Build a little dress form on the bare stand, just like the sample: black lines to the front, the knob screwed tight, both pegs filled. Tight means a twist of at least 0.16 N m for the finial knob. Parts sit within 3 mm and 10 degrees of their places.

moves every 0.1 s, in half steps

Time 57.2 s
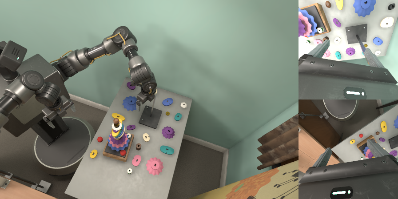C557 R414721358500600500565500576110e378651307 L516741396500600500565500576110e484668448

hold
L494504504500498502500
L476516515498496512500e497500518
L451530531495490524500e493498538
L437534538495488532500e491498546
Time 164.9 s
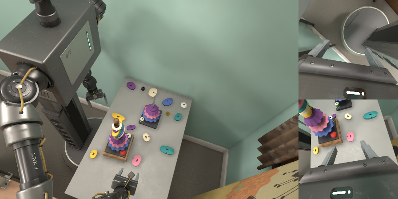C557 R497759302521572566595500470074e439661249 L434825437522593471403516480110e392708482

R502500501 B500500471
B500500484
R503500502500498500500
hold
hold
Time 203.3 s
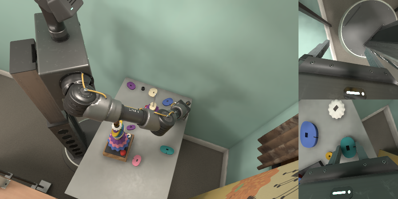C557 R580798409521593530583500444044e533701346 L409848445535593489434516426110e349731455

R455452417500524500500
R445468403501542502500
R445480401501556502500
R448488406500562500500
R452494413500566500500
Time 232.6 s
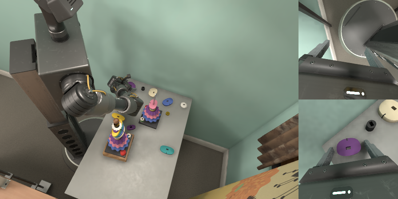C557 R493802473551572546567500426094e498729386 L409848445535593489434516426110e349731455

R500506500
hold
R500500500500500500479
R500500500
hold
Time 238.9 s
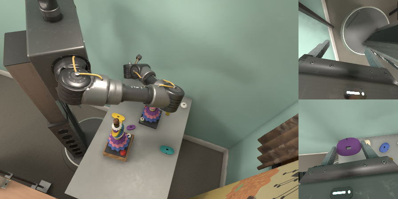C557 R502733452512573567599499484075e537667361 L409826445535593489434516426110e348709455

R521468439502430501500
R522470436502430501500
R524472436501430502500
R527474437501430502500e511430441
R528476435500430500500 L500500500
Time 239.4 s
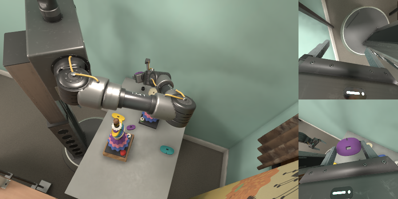C557 R508726436472572563591500541075e542652338 L409825445535593489434516426110e348708455

R530476434500432500500
R532476434500432500500
R536476434500432500500
R541478435500432500500
R550480437498432501500
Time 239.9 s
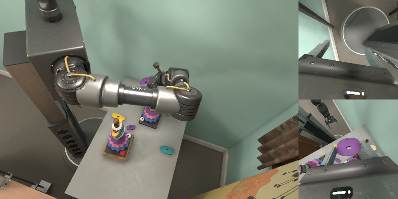C557 R516721420442572538554499584075e543637338 L409825444535593489434516426110e349708455

R566492437498444501500
R577506440498458501500
R565516450500476500500
R540518465500490500500
R518514481
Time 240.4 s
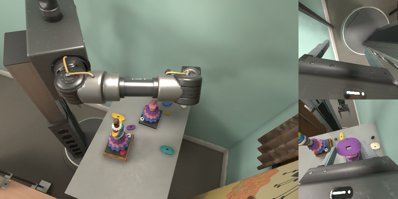C557 R530722408434572522532500595075e544630348 L409826445535593489434516426110e348708455

hold
hold
hold
hold
hold
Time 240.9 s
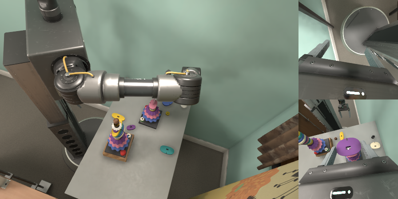C557 R530723408434572522532500595075e544631348 L409826445535593489434516426110e348708455

hold
R498506499
R495512497
R497518497
R499518498
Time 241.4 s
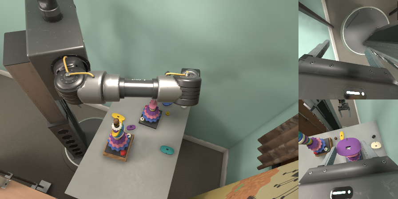C557 R529725407434572522532500595075e544632348 L409826445535593489434516426110e349708455

R500520500
R500522500
R500524500
R500526500
R501536502
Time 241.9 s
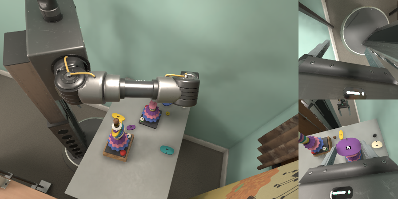C557 R530731407434572522532500595075e544636349 L409825444535593489434516426110e348708455

R500554500
R498578501
R500594500
R500588500
R500568500
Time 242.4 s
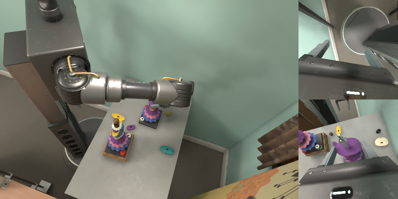C557 R529749407434572522532500595075e542650356 L409825444535593489434516426110e348708455

R500540500
R498522501499500498514
R500508500500500500513
hold
hold
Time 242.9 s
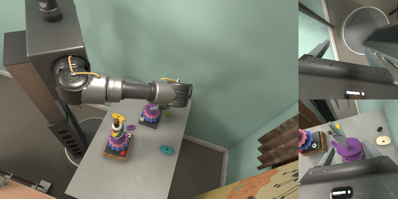C557 R529755407434572522532500595089e541655358 L409826444535593489434516426110e348708455

hold
hold
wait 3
R508490498
R519478493
R533458485
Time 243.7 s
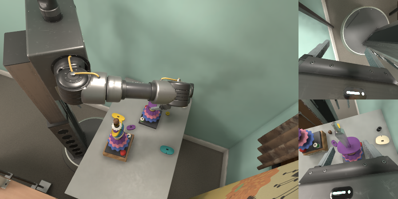C557 R531753407434572522532500595088e541653358 L409826445535593489434516426110e348708455

R543438474500504500506
R540418456500520500500
R529406438500536500500
R516402427500550500500
R509402423500558500504
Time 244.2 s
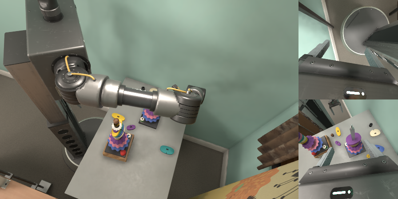C557 R539733395441572535551500586094e543638334 L409826445535593489434516426110e349708455

R504404422500560500500
R503404425500558500500
R500412430502548499500
R496428439502534501500
R498448453501518502500
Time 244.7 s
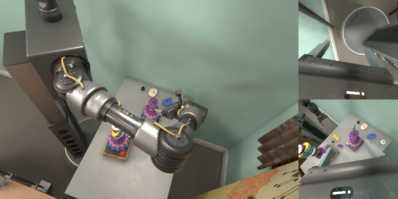C557 R539710376463572559584499554098e527629294 L409825444535593489434516426110e349708455

R498468469
R501486487
R499496498
hold
hold
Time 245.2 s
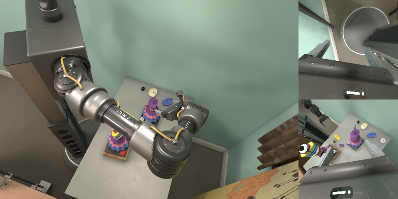C557 R539707373463572558585500553098e524627289 L409826445535593489434516426110e348708455

hold
B500500503
B500500513
B500500527
R501500504 B500500541
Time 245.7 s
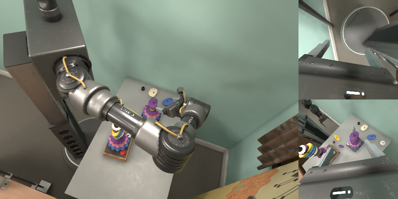C557 R540707379460572557582500558098e528627293 L407825444536593491438516423110e347708453

B500500552
R501500504 B500500562
B500500570
R500500502 B500500576
B500500579
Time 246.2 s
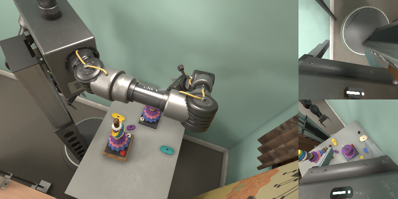C557 R542707412448572545565500576098e550628323 L397825442537593500458516411110e337708437

B500500577
B500500574
B500500569
B500500561
B500500551
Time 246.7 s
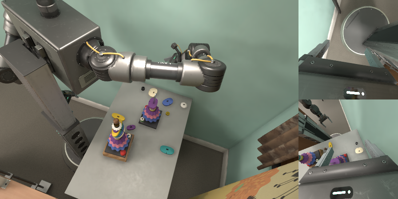C557 R536707444438572531544500590098e566628362 L387826437535593509482516403110e331708416

B500500539
Re499492502 B500500526
R501500496 B500500512
hold
R499500496
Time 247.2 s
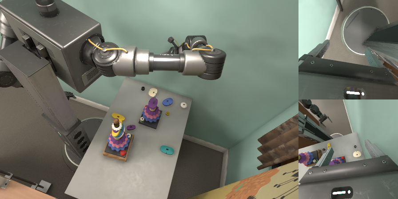C557 R533707452436572527539500592098e569626375 L385826436535593511488516402110e330708410

hold
hold
hold
hold
R500508500e500508500 L500508500e500508500
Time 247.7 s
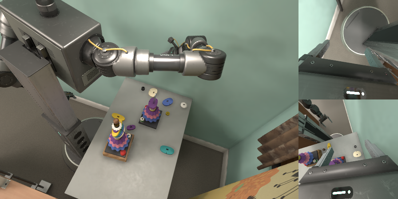C557 R533707452436572527539500592098e568627375 L385826436535593511488516402110e330708410

R500522500e500522500 L500522500e500522500
R500540500e500538500 L500540500e502538501
R500552500e501548503 L500552500e505548504
R500554500e501550503 L500552500e505550504
R500550500e499546502 L500548500e503546503
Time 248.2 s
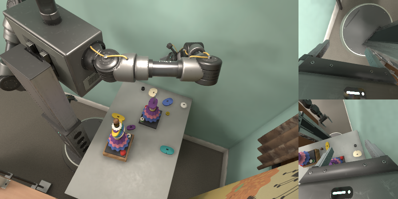C557 R533717451436572527539500592098e569636375 L385835436535593511488516402110e331717410

R500542500e500542500 L500542500e500544500
R498542499e500544500 L500544500e500544500
R500540500e501544498 L500542500e498544499
R500540500e501542498 L500540500e497542497
R500528500e499536496 L500528500e492536493
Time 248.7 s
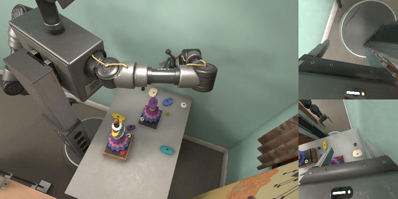C557 R533729452436572527539500592098e569646375 L385847436535593511488516402110e330728410

R500514500 L500514500
hold
hold
hold
hold
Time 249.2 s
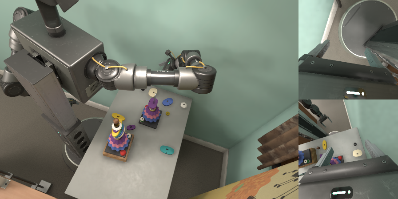C557 R533729452436572527539500592098e568649375 L385848436535593511488516402110e330731410

R501502498
R504508489
R508516477498504499500
R517534466495520492500
R526548458491538484500e495532426
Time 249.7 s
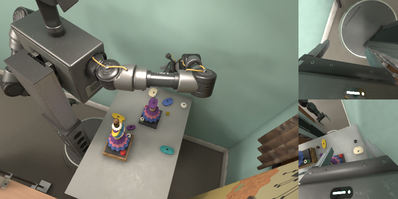C557 R535734447441575530546501589098e568650371 L385848436535593511488516402110e330731410

R530554458487556478500
R530550464482568474500
R524546475475574474500
R521544482472574477500
R520544486470574483500
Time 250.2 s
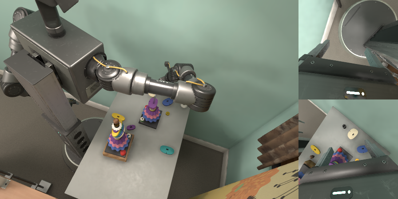C557 R541745440475589539584501554098e567656358 L385848435535593511488516402110e330731409

R518546485467574486500e510498561
R515546488465574490500e512496590
R514546492464574493504e511498609
R508546495465576498500e505502615
R503544499465576502500e501504615
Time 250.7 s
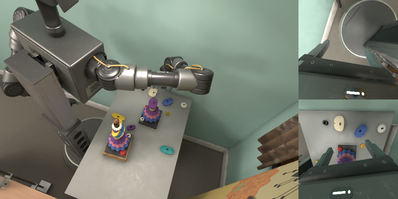C557 R545757437500598518600501493100e569656378 L385848436535593511488516402110e330731410

R499544502466576507500
R496540505466574511497
R493540508469574516500
R490538511472574519500
R488536517474576525500
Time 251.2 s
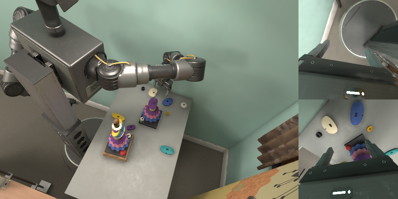C557 R543768439489599490571500429099e567662399 L385848436535593511488516402110e330731410

R486534520478574526500
R485532524481574529500
R484532526485574531500
R485530531490574533504e496546488
R483530534496574535500e498550476
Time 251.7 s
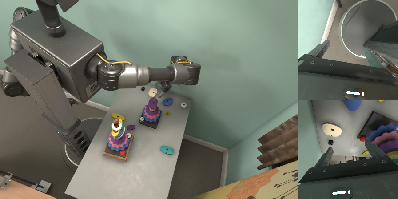C557 R539776446457590493514500401099e564673402 L385848436535593511488516402110e330731410

R484530539500574536500
R484534543504572536500
R486544550506564530497
R487552553509552522500
R489550541506532513500
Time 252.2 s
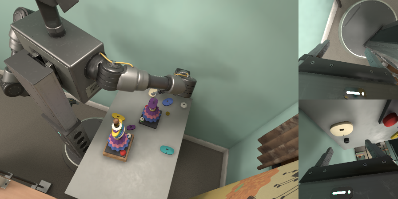C557 R536786457440576524462499408100e562689394 L385848436535593511488516402110e330731410

R494538523
R496522511
hold
hold
hold
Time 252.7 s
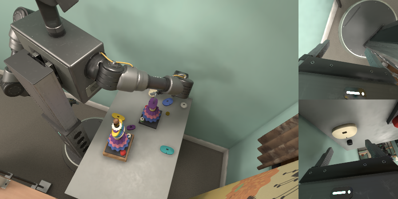C557 R535790459440575526459499409100e560694396 L385848436535593511488516402110e330731410

hold
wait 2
R502510501
R501522503
R501542504
R500554506
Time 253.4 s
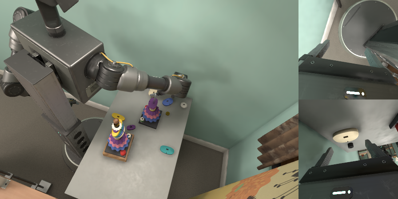C557 R535796459440575526459500409100e558696398 L385848436535593511488516402110e330731410

R500550506
R499536502501500498500
R500520500
hold
R500502500
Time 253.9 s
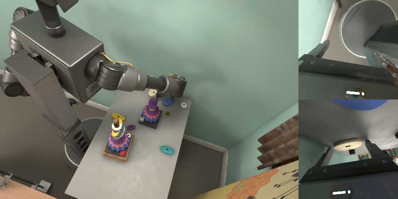C557 R535802460440576526460500409100e554702402 L385848436535593511488516402110e330731410

hold
R502500501500500500479
R500500500
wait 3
R500500500500500500497
R500500500500500500497
hold
hold
R500484500
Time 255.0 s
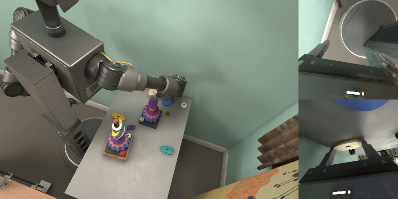C557 R535803460440576526460500409081e554702402 L385848436535593511488516402110e330731410

R500466500
R500432500
R499404497
R499380491e544422448
R497368486500496500500
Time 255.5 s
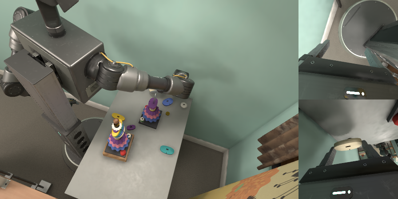C557 R535785459441576527459500409081e561690393 L385848436535593511488516402110e330731410

R496362477
R495362473499494502500
R495366462
R493370455501494503500
R492374440499494502500
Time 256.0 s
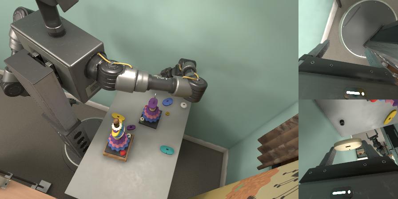C557 R534752452440576525463501407081e568672377 L385848436535593511488516402110e330731410

R491378431499494502500
R491386420499494502500e497440414
R489396409499494502500
R488414393
R486434382499496502500
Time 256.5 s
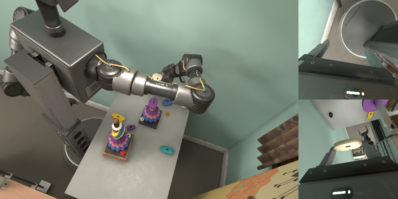C557 R532725431439576523466501406081e566659354 L385848436535593511488516402110e330731410

R486464380
R487492391
R488510421499498504500
R493516450
R497514480
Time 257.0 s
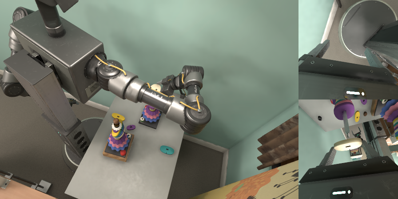C557 R529722408438576522468501405081e557657333 L385848435535593511488517402110e330731410

R500506494
hold
hold
hold
hold
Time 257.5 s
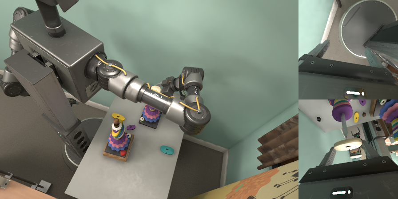C557 R529723407438575521468500405081e557658333 L385848436535593511488516402110e330731410

hold
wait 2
R500504500
R502510501
R502512501
R500512500
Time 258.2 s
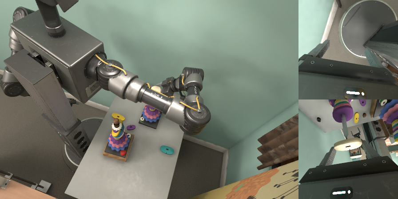C557 R529724407438575521468500405081e557658333 L385848436535593511488516402110e330731410

R500512500
R500512500
R500512500
R500512500
R500512500
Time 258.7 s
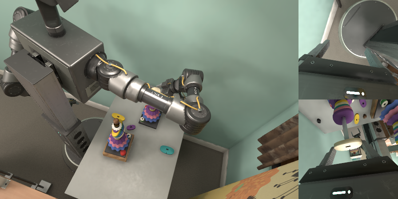C557 R529728407438575521468500405081e558658334 L385848436535593511488516402110e330731410

R500512500
R500512500
R499512502
R499512502
R498510499
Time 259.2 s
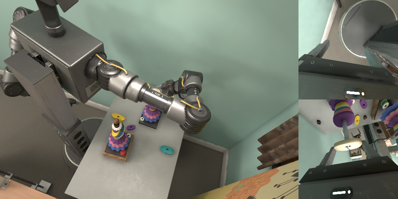C557 R529730407438575521468500405081e558659334 L385848436535593511488516402110e330731410

hold
R500500500
hold
hold
hold
R500514500
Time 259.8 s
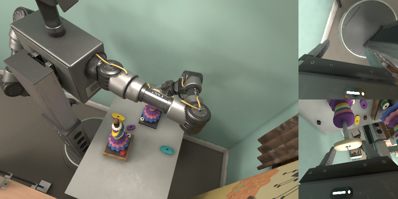C557 R529731407438575521468500405081e558659334 L385848436535593511488516402110e330731410

R500530500
R500558500
R500578500
R500582500
R500568500
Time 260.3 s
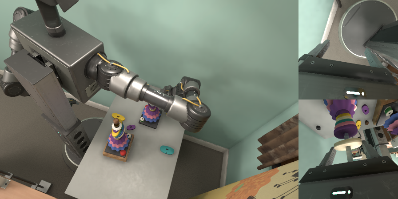C557 R529746407437575521468500405081e560663339 L385848436535593511488516402110e330731410

R500544500
R500524500501500498513
hold
hold
hold
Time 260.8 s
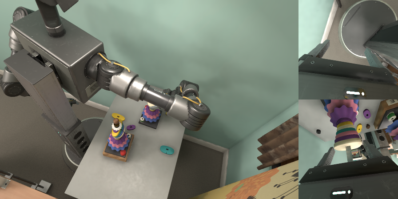C557 R529752407438576521468500405094e561665341 L385848436535593511488516402110e330731410

hold
hold
R507490498
R517480495
R537468497
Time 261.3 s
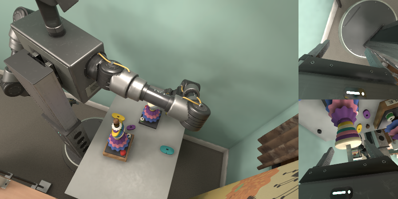C557 R531750407438576521468500405094e560664340 L385848436535593511488516402110e330731410

R556468505499496497497
R569502532497484486507e529496566
R571546556493466474490
R568576571491452461492
R561586573494444451484
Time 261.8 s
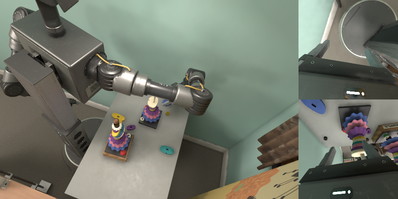C557 R548757417451587505491500400077e566665358 L385848436535593511488516402110e330731410

R555590571500440447500
R552592568505440446500
R552596568511440447500
R548596567514442450500
R539596561514454461500e487544565
